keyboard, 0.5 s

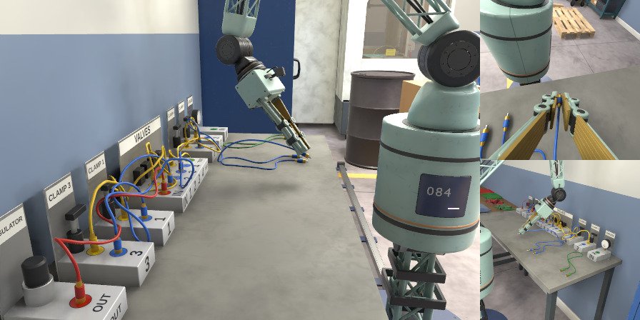R 169 303 1059, 55 76 -35, -50 -5 -87, 12. Camera 1249, 0 31 95, 100 1 0

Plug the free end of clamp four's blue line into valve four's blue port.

> a38 r36 s6 i7 q5 j18 x12
